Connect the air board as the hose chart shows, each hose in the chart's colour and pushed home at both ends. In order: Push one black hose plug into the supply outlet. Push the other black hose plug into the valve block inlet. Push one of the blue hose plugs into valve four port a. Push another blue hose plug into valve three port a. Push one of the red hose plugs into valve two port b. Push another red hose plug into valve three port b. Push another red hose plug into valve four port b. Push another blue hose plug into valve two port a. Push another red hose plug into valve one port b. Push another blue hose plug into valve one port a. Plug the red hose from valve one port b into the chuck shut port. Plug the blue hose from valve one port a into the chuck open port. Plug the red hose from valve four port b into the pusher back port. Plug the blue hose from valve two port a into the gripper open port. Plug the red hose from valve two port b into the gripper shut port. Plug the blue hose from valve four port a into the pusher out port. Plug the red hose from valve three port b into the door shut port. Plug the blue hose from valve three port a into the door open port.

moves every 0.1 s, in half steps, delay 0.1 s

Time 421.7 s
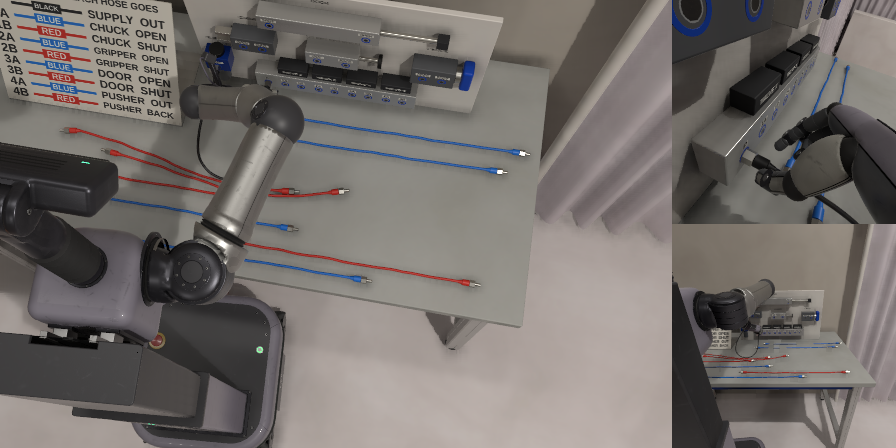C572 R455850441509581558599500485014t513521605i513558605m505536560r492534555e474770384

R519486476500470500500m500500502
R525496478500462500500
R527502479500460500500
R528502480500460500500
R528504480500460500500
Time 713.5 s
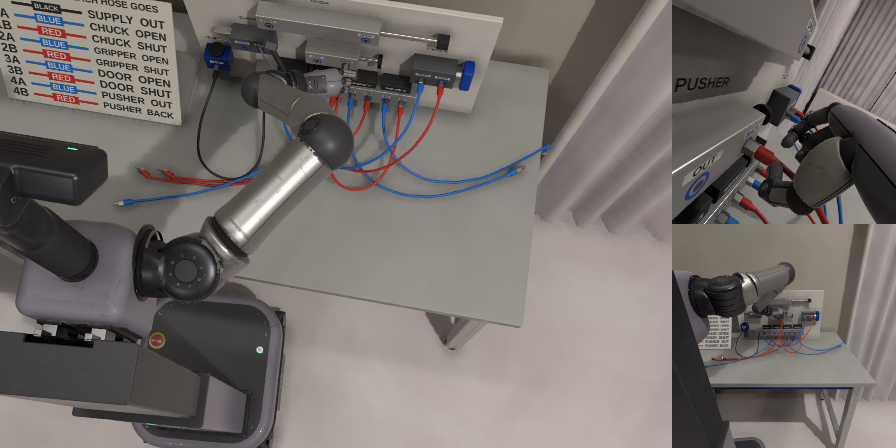C572 R499824435539579548592462488011t514523591i515556591m506537557r491534552e494755367

Rm500499504
R498498499r500500501
hold
R497496498i500501500
R487486490501496505500
R476470478504492512500t500499500
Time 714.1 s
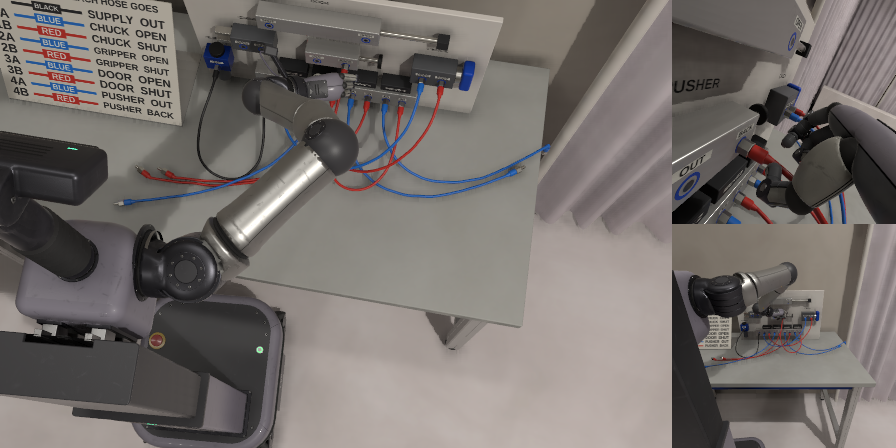C572 R499824434538578549592463488011t514523591i515557591m506536562r491534555e495755366

R463452464506486522500
R450444454505482526500t500499500e549486422
R434458454504476525500
R419480461501470522500
R409502469501466517500
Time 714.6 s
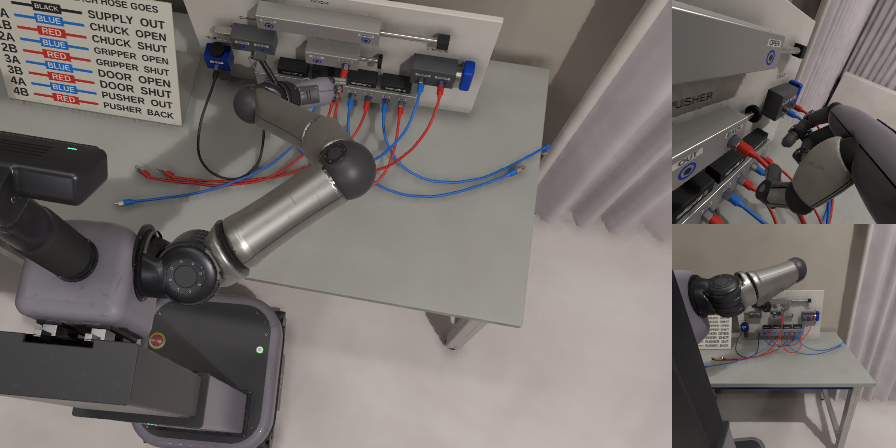C572 R489816427519581556598478499012t514522591i515557591m506536562r491534555e503752353

R403512472501464514500
R400516473501464514500
R398516472499464513500
R398518472499464513500
R400520473499464513500
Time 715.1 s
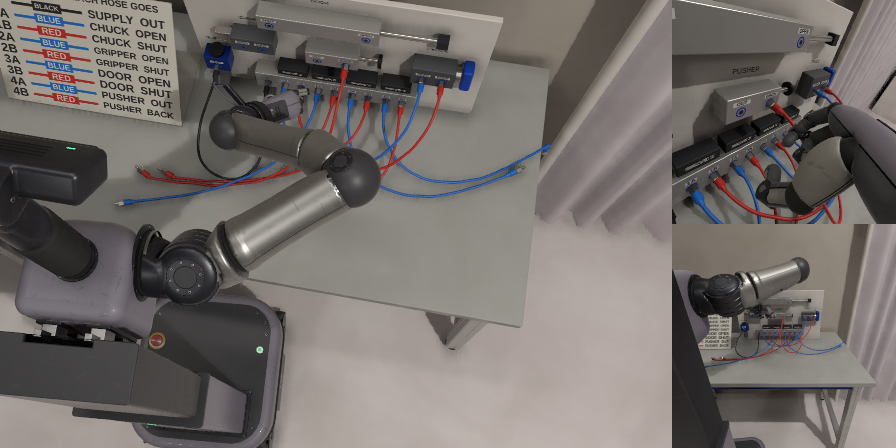C572 R467818421494582558596489525013t514522591i515557591m506536562r491534555e502752354

R400520473501464514500
R401518474501464514500e487510525
R403520472500462512500
R404526473499462509500
R407536472499460506500
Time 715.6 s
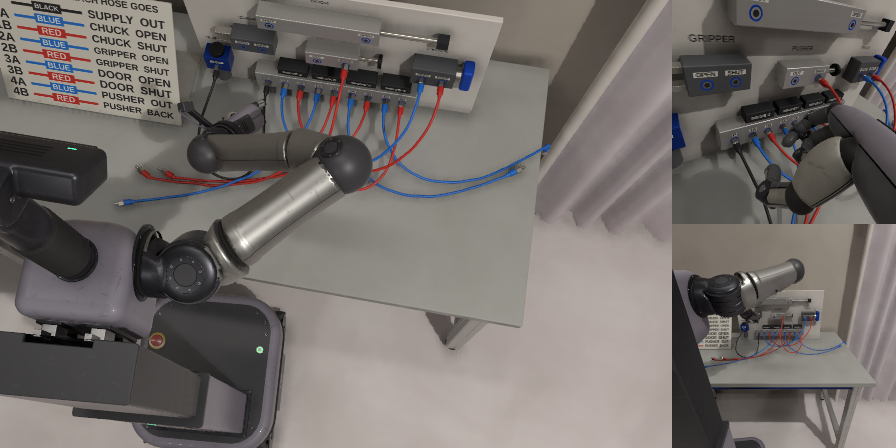C572 R443823414469580552585498553013t514522591i515557591m506536562r491534555e498754361

R411546470500458504500
R414550465499458502500
R417550460500458500500
R417550460500458500500
R416550461500458500500
